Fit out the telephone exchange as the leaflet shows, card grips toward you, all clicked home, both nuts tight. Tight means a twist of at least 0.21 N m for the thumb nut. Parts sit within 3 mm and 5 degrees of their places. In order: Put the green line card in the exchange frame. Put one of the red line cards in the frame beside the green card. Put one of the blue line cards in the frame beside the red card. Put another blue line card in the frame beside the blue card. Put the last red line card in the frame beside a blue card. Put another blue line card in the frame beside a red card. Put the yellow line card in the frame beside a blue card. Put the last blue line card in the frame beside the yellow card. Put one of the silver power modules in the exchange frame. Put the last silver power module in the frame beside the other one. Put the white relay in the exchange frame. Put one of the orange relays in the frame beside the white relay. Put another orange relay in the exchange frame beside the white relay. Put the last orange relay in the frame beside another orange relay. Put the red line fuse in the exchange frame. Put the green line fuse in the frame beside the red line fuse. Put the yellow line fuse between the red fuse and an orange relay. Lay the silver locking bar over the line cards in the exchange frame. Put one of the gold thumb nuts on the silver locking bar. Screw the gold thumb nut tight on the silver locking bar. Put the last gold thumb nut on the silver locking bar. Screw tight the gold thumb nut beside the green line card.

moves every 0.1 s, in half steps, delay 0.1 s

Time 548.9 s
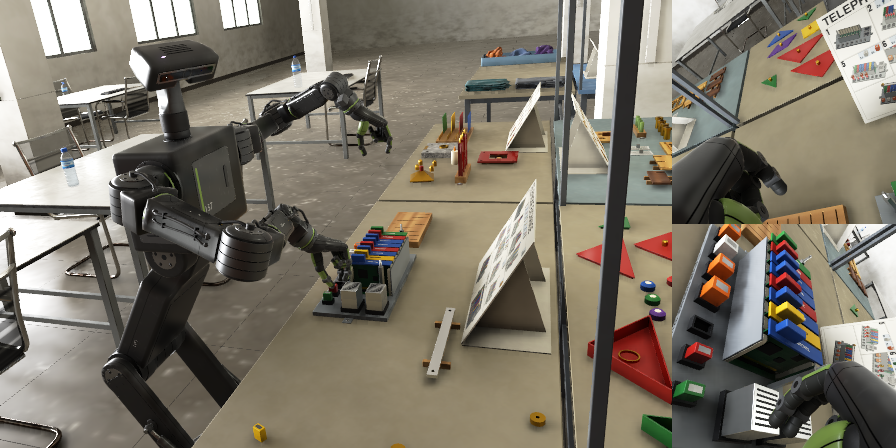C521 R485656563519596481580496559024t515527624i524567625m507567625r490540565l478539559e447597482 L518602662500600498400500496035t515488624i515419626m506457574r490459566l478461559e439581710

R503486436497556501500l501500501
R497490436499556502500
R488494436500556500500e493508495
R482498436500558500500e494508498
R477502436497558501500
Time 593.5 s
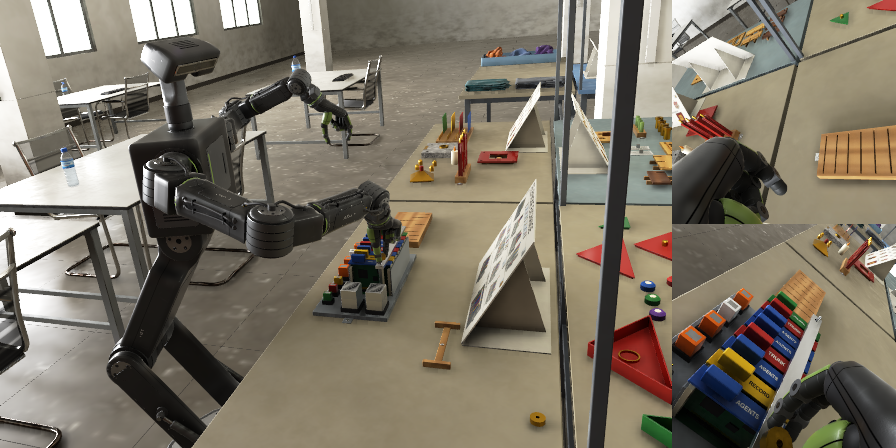C521 R512651585500600502526498596019t515529624i524563625m506563625r490543556l478541551e457597505 L489602715501600498404500470035t515488624i515419626m506457574r490459566l478461559e401580741

R497500501
R499500502
R502500501
R503500497
R500498496
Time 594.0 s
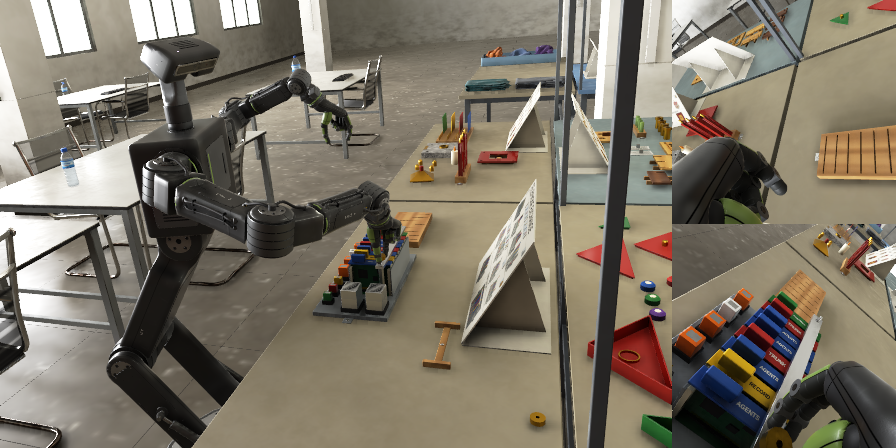C521 R512652585499600502526498596019t515529624i524563625m506562625r490543556l478541551e458597506 L489602715501600498404500470035t515488624i515419626m506457574r490459566l478461559e401580741

R498498495
R498500495
R497504497
R497506497
R497508497
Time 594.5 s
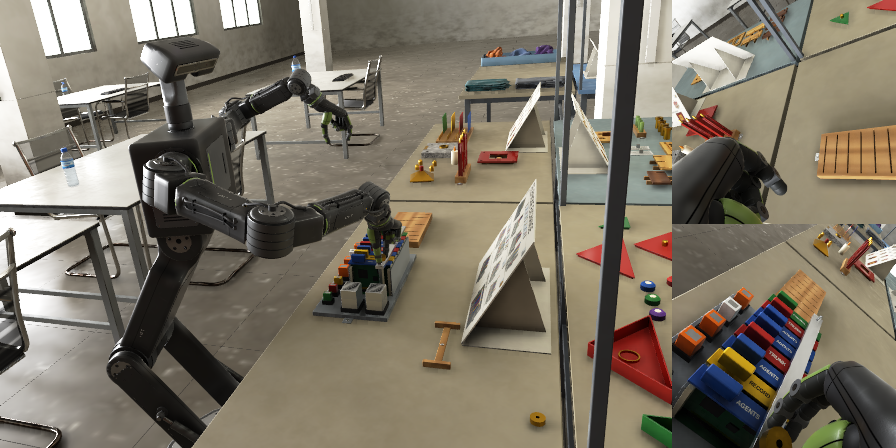C521 R512652585500600502526498596019t515529624i524563625m506562625r490543556l478541551e457598505 L489602715501600498404500470035t515488624i515419626m506457574r490459566l478461559e401580741

hold
hold
hold
R500500496500530500500
R500500496500558500500
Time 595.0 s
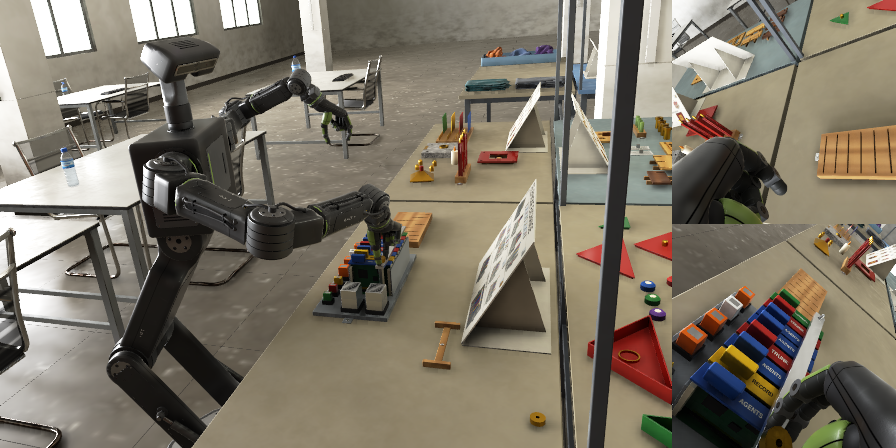C521 R512653585500600502541498591019t515529624i524564625m506562625r490543556l478541551e457598504 L489602715501600498404500470035t515488624i515419626m506457574r490459566l478461559e401580741

R500500496498570499500e487508486
R500500496498574499500e486544498
R499500497500578500500e486574513
R500500496500588500500e495570528
R500500496497594501500
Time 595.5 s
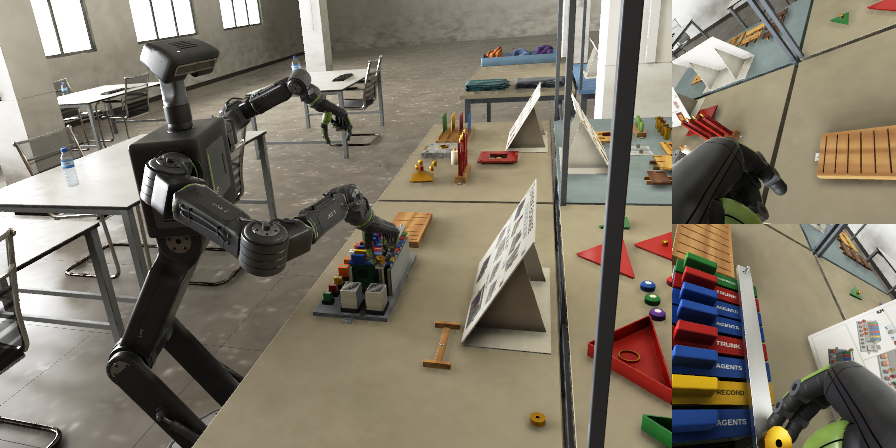C521 R512653585500600501592499540019t516529624i524564625m506562625r490543556l478541551e453609505 L489602714501600498404500470035t515488624i515419626m506457574r490459566l478461559e401580741

R500500496497590501500
R502500496498570499500
R500498496498536499500
R500498496m501494497
hold
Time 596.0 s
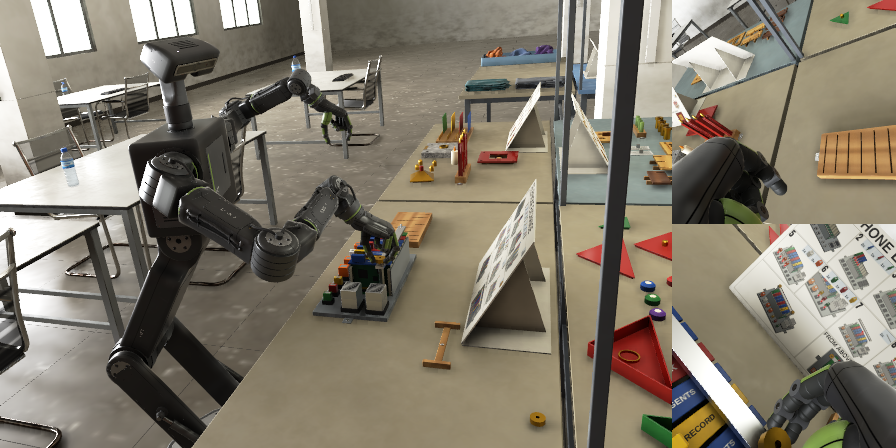C521 R512653585501600501600499499019t515528624i524563625m507561625r490543556l478541551e457614513 L489602715501600498404500470035t515488624i515419626m506457574r490459566l478461559e401580741

hold
R487500475t500510498i498495499m500497499
R479500458t500501500i500499500m499499500
R501502461t498496500i499499499m499502500
R525500493t499493501i500498499
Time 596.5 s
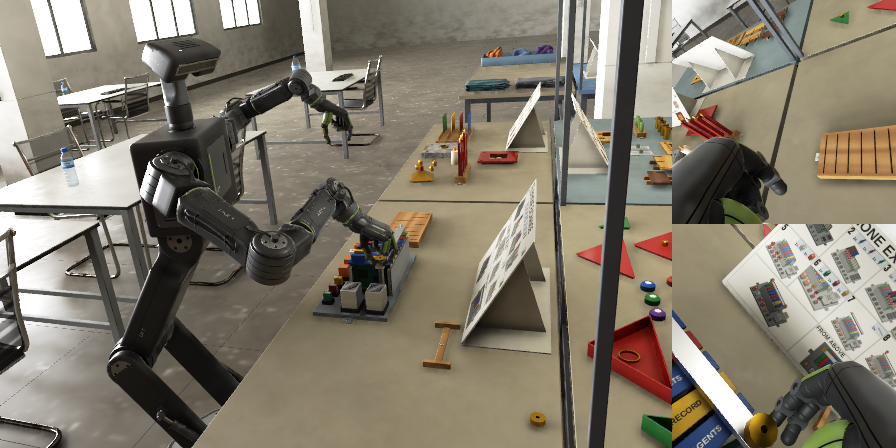C521 R511654579501600500600499499018t515530624i524564625m506561625r490543556l478541551e454613509 L489602714501600498404500471035t515488624i515419626m506457574r490459566l478461559e401580741

R524496545t500497500m500505500r500499502l500499501
R506496583i500501500r500498504l500499503e542502570
R478498567i500501500r500499503
R463496521t508509500
R467500456t502504500r500500502l500500502
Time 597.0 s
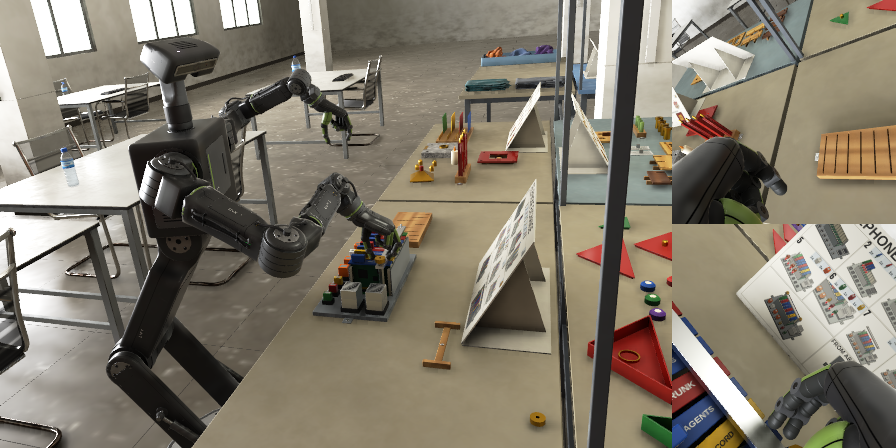C521 R510654591501600500600499500025t515526624i524565625m506566625r490542559l478540554e459615518 L489603715501600498404500470035t515488624i515419626m506457574r490459566l478461559e401580741

R489496413t500501500m500501500
R514500426m499493499r500500502
R532500476i498494499r500500502l500500502
R529496545m500499500r500500502e534496547
R507496586i499500500r500500502e542502570
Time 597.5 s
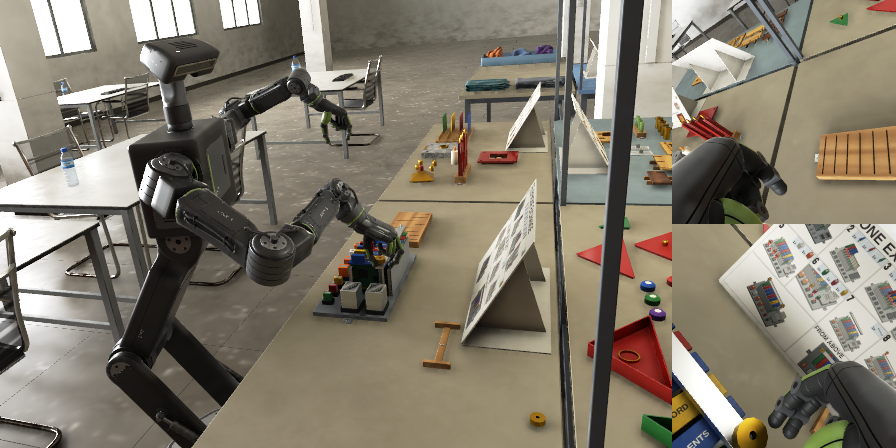C521 R514653582500600500600500500025t511526624i524566625m506566625r490542563l478540557e457613513 L489602714501600499404500471035t515488624i515419626m506457574r490459566l478461559e401580741

R477498569r500500502l501500501
R461498525t511510500l501500501
R467502456t503504500r500499501
R489500413t500501500r500499501l500499501
R516502426r500499501
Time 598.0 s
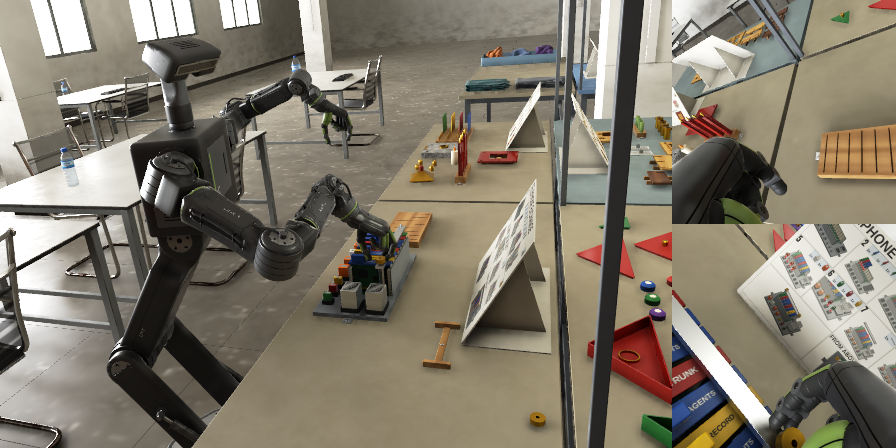C521 R510653584501600500600499500028t516528624i525572626m507570626r490541565l478540558e455614511 L489603715501600498404500470035t515488624i515419626m506457574r490459566l478461559e401580741

R532500475i499494499
R529496540r500500501l501500501e531494544
R507496581e541500567
R478496567
R459496524t511509500
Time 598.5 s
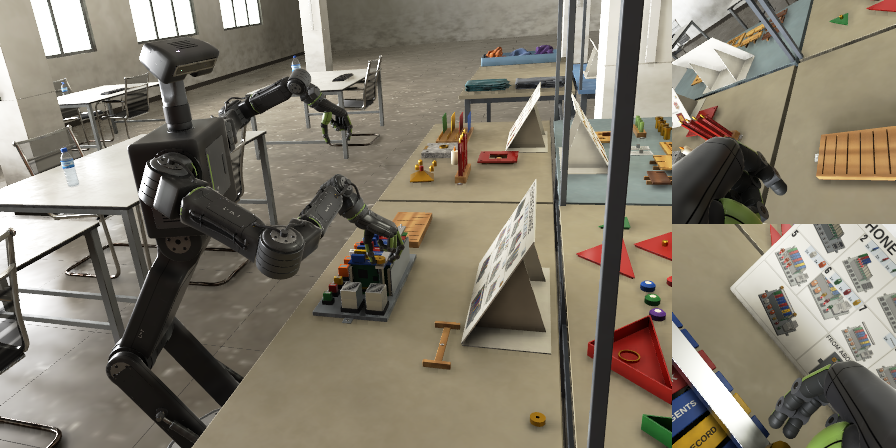C521 R512653591500600500600500500025t514526625i524566625m506566625r490541566l479539559e460614519 L489603715501600498404500470035t515488624i515419626m506457574r490459566l478461559e401580741

R467498456t503504499
R487498412t500501500
R515502424
R531502474m499495499
R528496542m500499500e533496546
